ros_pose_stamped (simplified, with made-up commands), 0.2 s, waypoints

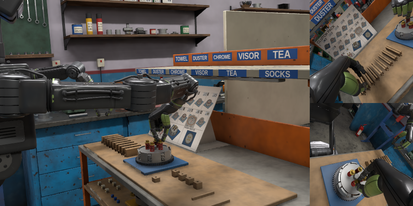R 536 -63 111, 0 0 -100, -60 80 0, 0, tips 15 35 124, 17 55 125, 6 44 72, -10 40 64, -22 39 58. L 448 284 171, -2 -1 -100, -97 25 2, 21, tips 15 -29 125, 24 -65 126, 6 -64 125, -10 -41 66, -21 -39 59. Base. Camera -30 -1052 398, 48 87 -14, 87 -49 -5
right_pose: {position: {x: 0.5360, y: -0.0628, z: 0.1110}, orientation: {x: 0.319, y: -0.948, z: -0.001, w: 0.001}}
right_gripper: {position: 0.0000}
right_thumb: {thumb_x: 0.0153, thumb_y: 0.0349, thumb_z: 0.1240}
right_index: {index_x: 0.0167, index_y: 0.0549, index_z: 0.1253}
right_middle: {middle_x: 0.0063, middle_y: 0.0440, middle_z: 0.0723}
right_ring: {ring_x: -0.0099, ring_y: 0.0403, ring_z: 0.0640}
right_little: {little_x: -0.0216, little_y: 0.0392, little_z: 0.0578}
left_pose: {position: {x: 0.4479, y: 0.2839, z: 0.1714}, orientation: {x: 0.612, y: -0.791, z: -0.002, w: 0.011}}
left_gripper: {position: 0.0209}
left_thumb: {thumb_x: 0.0147, thumb_y: -0.0289, thumb_z: 0.1245}
left_index: {index_x: 0.0240, index_y: -0.0651, index_z: 0.1257}
left_middle: {middle_x: 0.0064, middle_y: -0.0645, middle_z: 0.1253}
left_ring: {ring_x: -0.0096, ring_y: -0.0406, ring_z: 0.0660}
left_little: {little_x: -0.0210, little_y: -0.0394, little_z: 0.0591}
base: {forward: 0.0000, left: 0.0000, turn_left: 0.000}

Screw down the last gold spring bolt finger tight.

right_pose: {position: {x: 0.5367, y: -0.0640, z: 0.1100}, orientation: {x: 0.161, y: -0.987, z: -0.001, w: 0.001}}
right_gripper: {position: 0.0005}
right_thumb: {thumb_x: 0.0171, thumb_y: 0.0519, thumb_z: 0.1183}
right_index: {index_x: 0.0193, index_y: 0.0398, index_z: 0.1189}
right_middle: {middle_x: 0.0062, middle_y: 0.0440, middle_z: 0.0695}
right_ring: {ring_x: -0.0099, ring_y: 0.0403, ring_z: 0.0612}
right_little: {little_x: -0.0210, little_y: 0.0392, little_z: 0.0567}
left_pose: {position: {x: 0.4481, y: 0.2835, z: 0.1714}, orientation: {x: 0.612, y: -0.791, z: -0.002, w: 0.011}}
left_thumb: {thumb_x: 0.0148, thumb_y: -0.0287, thumb_z: 0.1245}
left_index: {index_x: 0.0240, index_y: -0.0644, index_z: 0.1256}
left_middle: {middle_x: 0.0064, middle_y: -0.0644, middle_z: 0.1249}
left_little: {little_x: -0.0208, little_y: -0.0393, little_z: 0.0592}
base: {forward: 0.0000, left: -0.0001, turn_left: -0.001}
